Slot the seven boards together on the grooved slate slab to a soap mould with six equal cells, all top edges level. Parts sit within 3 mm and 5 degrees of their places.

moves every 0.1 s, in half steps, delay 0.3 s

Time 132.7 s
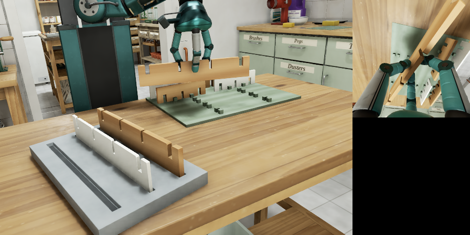C521 R505537441501600500491500600025t500490653i522513652m477513652e439494465

R461500448498522501500
R458500447498522501500
R458500447500524500500
R459500445500524500500
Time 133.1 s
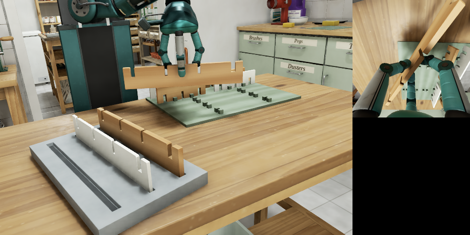C521 R497537429500600500508500600025t500491653i522513652m477513652e436494466

R462500445498522501500
R463500447498522501500
R462498450498524501500
R459498449498524501500
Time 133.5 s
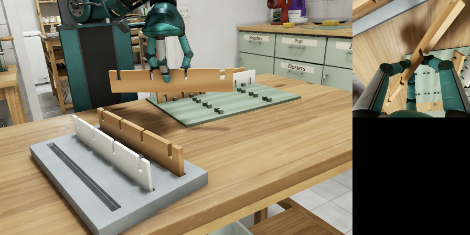C521 R488537418501600500525499597025t500491653i522513652m477513652e437494466

R459500449498522501500
R460500446498520501500
R460500446498520501500
R458500447498520501500
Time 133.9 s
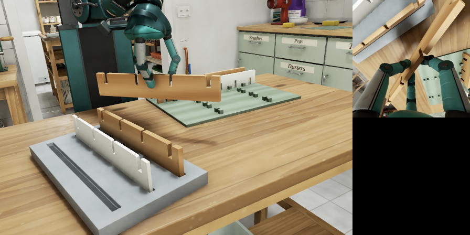C521 R480537407500600500541500591025t500491653i522513652m477513652e439494465

R460498451498520501500
R462498450498520501500
R461498448498518501500
R460496446500516500500
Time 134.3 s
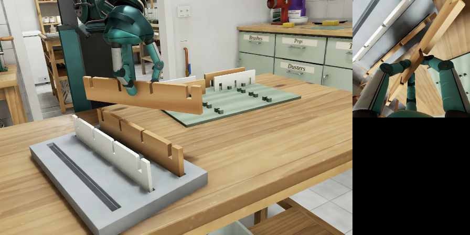C521 R471537395500600499554500584025t500491653i522513652m477513652e442494461

R461496444500516500500
R461498444498516501500
R462502445499514503500
R461504448499514503500
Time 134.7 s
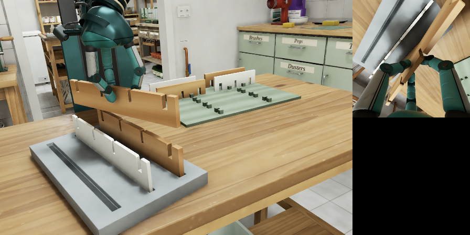C521 R463537384501600500564500576025t500491653i522513652m477513652e445494454

R462506450498514501500
R463508452498512501500
R469516460500510500500
R476526468500508500500
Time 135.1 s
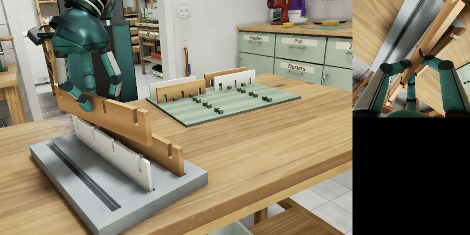C521 R454537373500600499572501569025t500491653i522513652m477513652e446492445

R486534478498506501500
R492536489
R495532496
R496526500
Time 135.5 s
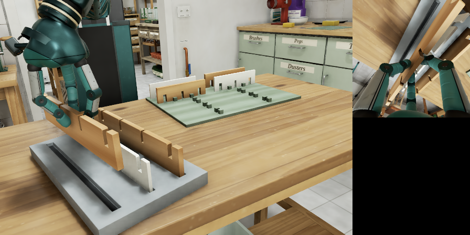C521 R448542364500600500577500564025t500491653i522513652m477513652e446490439

R497520499
R497514499
R499506498
hold
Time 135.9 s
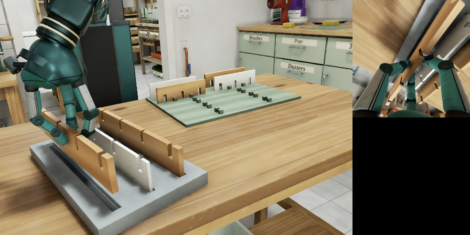C521 R447549363499600499578501563025t500491653i522513652m477513652e446490439

R501500502
hold
hold
R501504502
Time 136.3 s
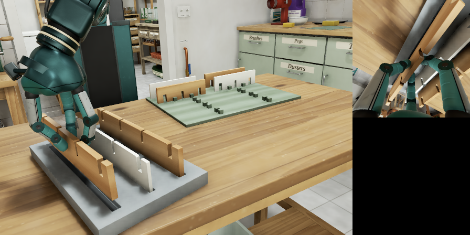C521 R447550363499600499578501563025t500491653i522513652m477513652e446490439

R501508502500502500500
R501510502
R501510502
R499512503
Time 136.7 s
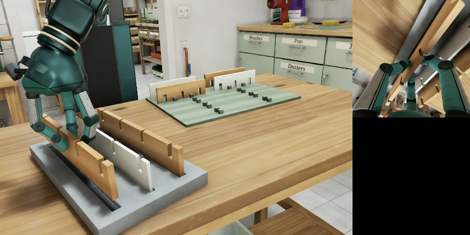C521 R447551363499600499578501563025t500491653i522513652m477513652e446490439

R498510501
R500508500
R502506499
R502506499
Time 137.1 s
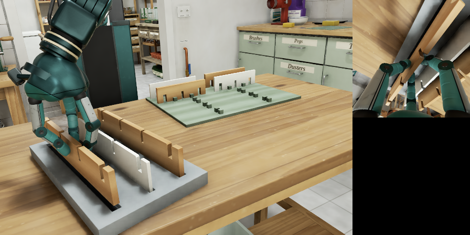C521 R447553364499600499578501563025t500491653i522513652m477513652e446490439

hold
R501502502
R501504502
hold
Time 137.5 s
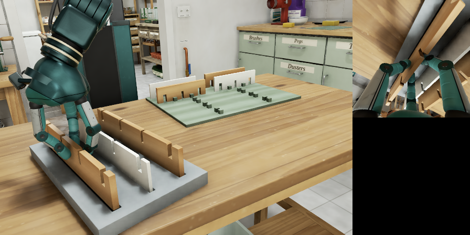C521 R447555364499600499578501563025t500491653i522513652m477513652e446490439

R500502500
R500502500
hold
R500502500
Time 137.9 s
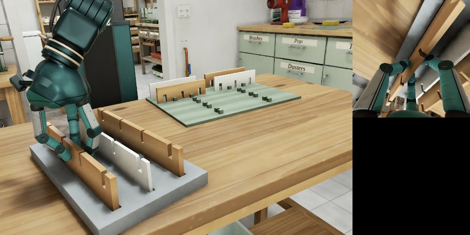C521 R447555364499600499578501563025t500491653i522513652m477513652e446490439

R500500500
hold
hold
hold
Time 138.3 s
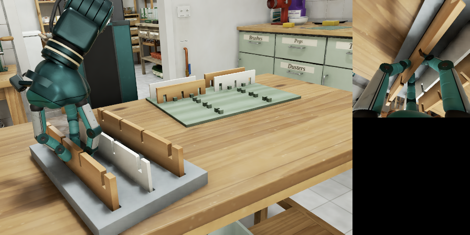C521 R447555364499600499578501563025t500491653i522513652m477513652e446490439

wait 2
R501500502t500498500i502501500m498501500
hold
Rt500498500
Rt500498500i502501500m498501500
Rt500498500i502501500m498501500
Rt500498500i502501500m498501500
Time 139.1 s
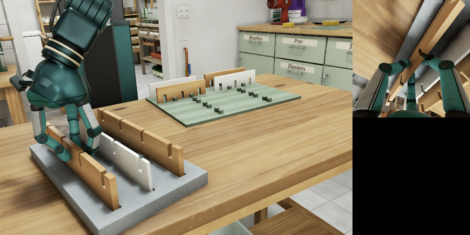C521 R448555364499600499578501563028t500488653i524514652m475514652e446490439

Rt500498500i502501500m498501500
Rt500498500i503501500m498501500
Rt500498500m497502500
Rt500498499i503501500
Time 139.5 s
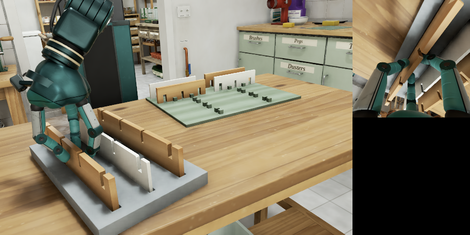C521 R447555364499600499578501563034t500485653i526515653m473516652e446490439

Rt500498499
Ri502501500
Rt500498499
R500490500t500498499e500490500
R500474500e500474500
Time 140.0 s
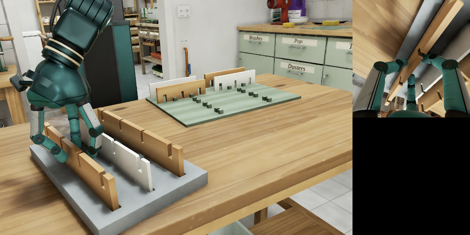C521 R447555364499600499578501563041t500482652i530517653m470517652e446490439

R500464500t500498499e500462500
R500466500t500498499e500464500
R500478500t500497500
Rt500496501
Rt500495501
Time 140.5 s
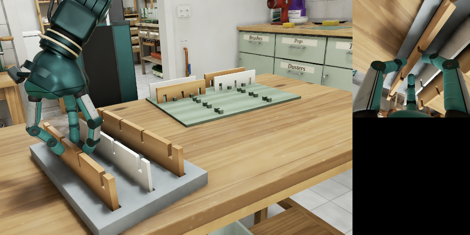C521 R447550364499600499578501563043t500480651i530517653m470517652e446484439

hold
Rt500496500
Rt500496500
R500492500t500495501i497498500m503498500
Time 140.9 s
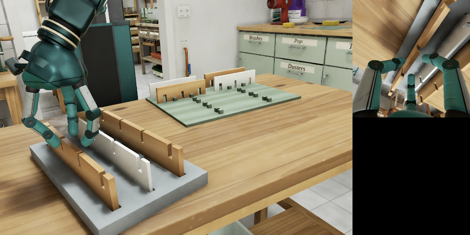C521 R447548364499600499578501563046t500475652i530517653m470517652e446484439

R500478500
R512470505500504496500
R529466512498506488500
R552472522497510481500
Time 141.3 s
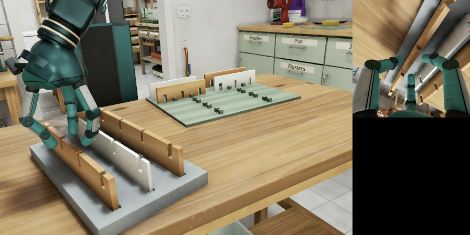C521 R447547364499600499578501562048t500470652i529517653m471517652e446484439

R577486534496516475500
R591496544496518471500
R589502548496520471500
R585502550497520470500
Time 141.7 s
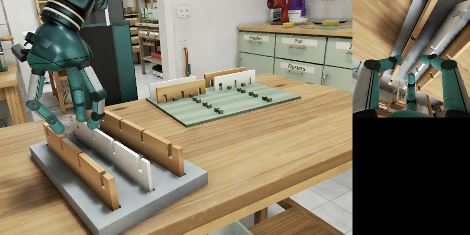C521 R456541367509600497581494558046t500469653i527516653m473516652e446485443

R583498549500520470500
R578494549502522470500
R573494552505524470500
R569494558507524471500
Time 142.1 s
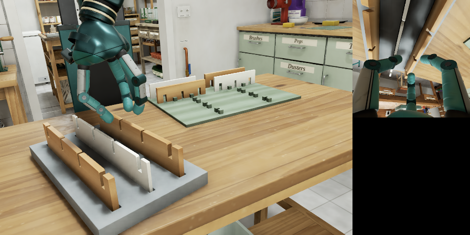C521 R475541377529595490586478546046t500469653i527516653m473516652e446486451

R568494564508524473500
R562492569511524474500
R556490572512524476500
R553490569514526479500
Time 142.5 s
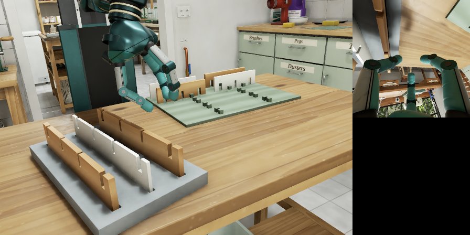C521 R491539389546588487586459529046t500469653i527516653m473516652e444487458

R550492564516526480500
R546496566519526481500
R542496571520526482500
R534498577520526487500
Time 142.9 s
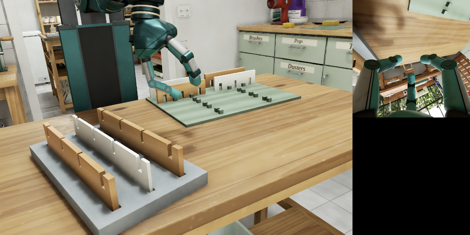C521 R504537404557581484582444509046t500469653i527516653m473516652e441488463

R528496578522528490500
R523496576523528492500
R517496570525526496500
R512500569524526498500
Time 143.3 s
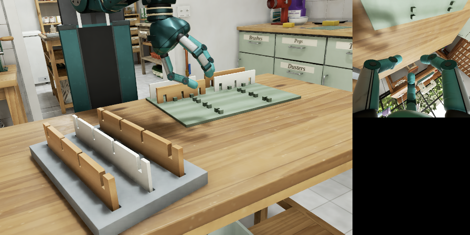C521 R512536419562576483575436485046t500469653i527516653m473516652e437488467

R511504571524526503500
R505506574525526505500
R503508573524526507500
R494510574524526512500
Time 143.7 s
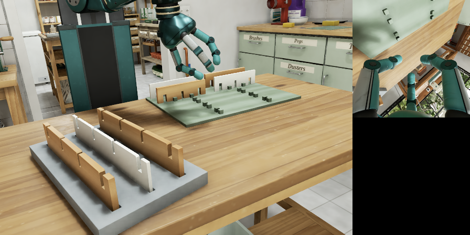C521 R515536435560578483568439459046t500469653i527516653m473516652e434487467

R484510572524524515500
R476510570523522517500
R473510569520522521500
R470512568519522524500
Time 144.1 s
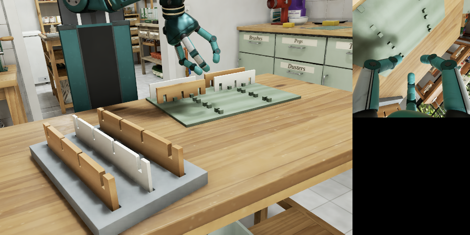C521 R514538451551585486561453437046t500469653i527516653m473516652e433487467

R468510567518520525500
R465510566516518526500
R461512568515518528500
R460514562513516529500
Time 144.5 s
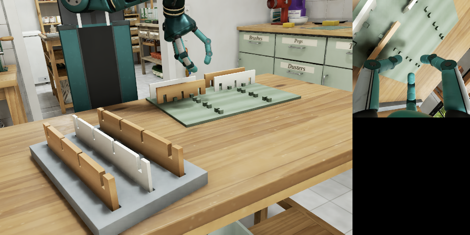C521 R508540466535593491555472422046t500469653i527516653m473516652e432487466

R459512551510512527500
R463512540508510523500
R466514534506510520500
R476516527503506514500
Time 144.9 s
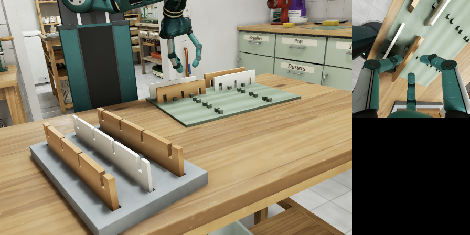C521 R499543479514599497549490413046t500469653i527516653m473516652e433487465

R483516516501504511500
R492512506
R497506504
R498502501
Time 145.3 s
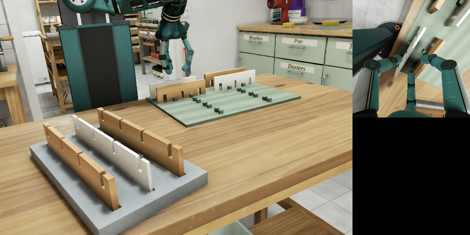C521 R492546486501600499545498411046t500469653i527516653m473516652e434487464

hold
hold
R500508500
R500516500503500501500
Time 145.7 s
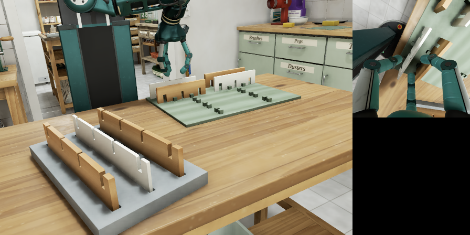C521 R491547487500600499544499410046t500469653i527516653m473516652e434487464

R500524500
R502528499
R499528498
R499524498
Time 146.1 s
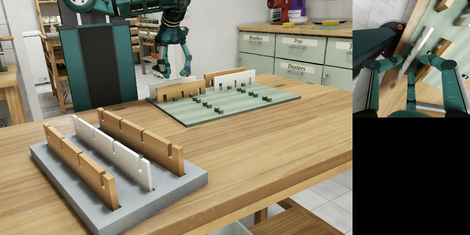C521 R491550487500600500544500410046t500469653i527516653m473516652e434487464

R497518499
R500512500
hold
R500502500
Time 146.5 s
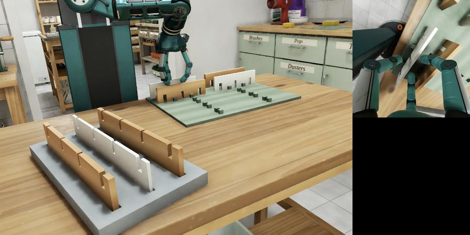C521 R491556487500600500544500410046t500469653i527516653m473516652e434488464

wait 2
Rt500502501i498499501m502499501
hold
Rt500502501
Rt500502501i498499501m502499501
Rt500502501
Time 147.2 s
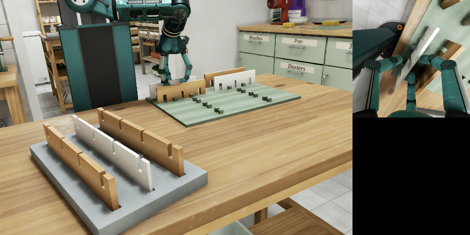C521 R491556487500600500544500410043t500470654i526515653m474515653e434488464

Rt500502500i498499500m502499500
Rt500502501i497498500m503498500
Rt500502501
Rt500502501i497498500m503498500
Rt500502500i497498499m503498499
Rt500502500i496498499m503498499
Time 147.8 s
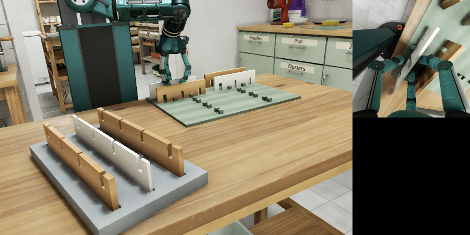C521 R491556487500600500544500410035t500474655i523513654m478513654e434488464

Rt500503500m503498499
Ri497498499
Rt500503500i497498499m503498499
Rt500504500
Rm502499500
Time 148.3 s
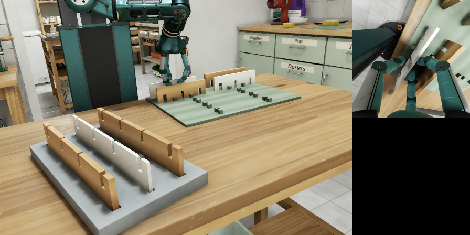C521 R491556487500600500544500410026t500477656i518510653m482511653e434488464

Rt500504499
Rt500505499
Rt500505499
Rt500505499
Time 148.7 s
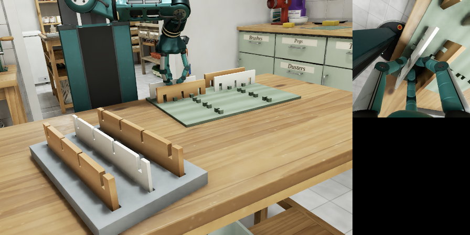C521 R491556487500600500544500410020t500481655i516509652m484509653e434488464

Rt500505498
Rt500505498
Rt500505498
Rm501499499
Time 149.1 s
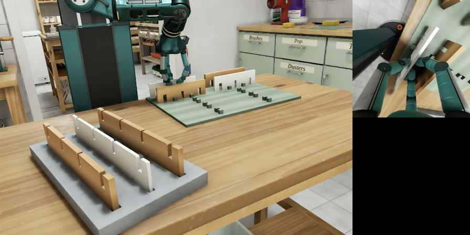C521 R491556487500600500544500410016t500488654i516509652m484509653e434488464

Rt500505498i499499500m502499499
Ri498499500
Rm502499499
Rm503498499
Ri498499499
